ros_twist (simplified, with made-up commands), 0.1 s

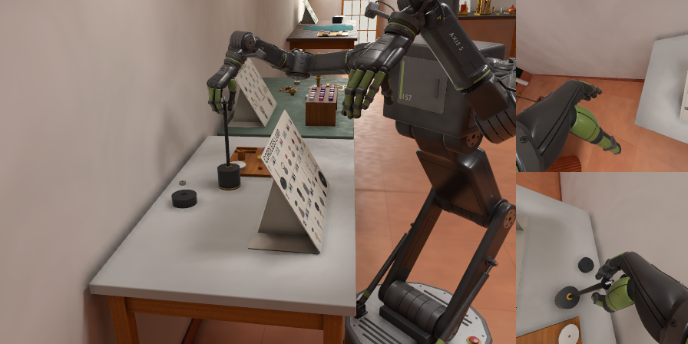R 488 -454 273, -1 0 -100, 99 16 -1, 24, tips 15 27 124, 24 67 125, 6 67 125, -10 41 66, -22 39 59. L 549 214 436, 0 0 -100, -100 0 0, 96, tips 15 12 123, 21 -106 124, 4 -106 125, -13 -107 122, -28 -104 102. Base. Camera 1267 873 708, -52 -76 -40, -82 57 -3

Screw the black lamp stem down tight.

right_twist: {linear: {x: 0.002, y: 0.003, z: 0.001}, angular: {x: 0.00, y: -0.02, z: 1.92}}
right_gripper: {position: 0.024}
right_thumb: {thumb_x: 0.000, thumb_y: 0.000, thumb_z: 0.000}
right_index: {index_x: 0.000, index_y: 0.000, index_z: 0.000}
right_middle: {middle_x: 0.000, middle_y: 0.000, middle_z: 0.000}
right_ring: {ring_x: 0.000, ring_y: 0.000, ring_z: 0.000}
right_little: {little_x: 0.000, little_y: 0.000, little_z: 0.000}
left_twist: {linear: {x: 0.006, y: 0.000, z: -0.003}, angular: {x: 0.00, y: 0.00, z: 0.00}}
left_gripper: {position: 0.096}
left_thumb: {thumb_x: 0.000, thumb_y: 0.000, thumb_z: 0.000}
left_index: {index_x: 0.000, index_y: 0.000, index_z: 0.000}
left_middle: {middle_x: 0.000, middle_y: 0.000, middle_z: 0.000}
left_ring: {ring_x: 0.000, ring_y: 0.000, ring_z: 0.000}
left_little: {little_x: 0.000, little_y: 0.000, little_z: 0.000}
cmd_vel: {linear: {x: 0.000, y: 0.000}, angular: {z: 0.00}}
